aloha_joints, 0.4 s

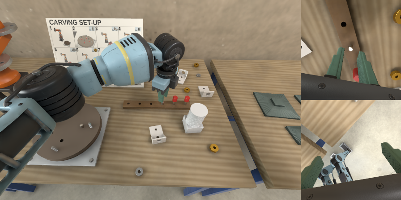R joints 133 111 -76 133 -75 111 -120, 253 -482 204, -1 0 -100, -58 -82 1, 110. L joints 112 -3 -82 61 -101 93 -58, 567 -53 66, 0 0 -100, 86 -52 0, 26. Torso joints 355. Base. Head 0 50. Camera 209 0 471, 64 0 -77, 0 -100 0
[1.963, -0.047, -1.431, 1.065, -1.768, 1.631, -1.016, 0.23, 2.314, 1.929, -1.326, 2.322, -1.312, 1.946, -2.095, 1.00, 0.355, 0.000, 0.000, 0.000, -0.001, 0.873]

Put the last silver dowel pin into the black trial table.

[1.953, -0.047, -1.435, 1.065, -1.778, 1.617, -1.008, 0.23, 2.314, 1.930, -1.326, 2.322, -1.312, 1.945, -2.096, 1.00, 0.355, 0.000, 0.000, 0.000, 0.001, 0.873]
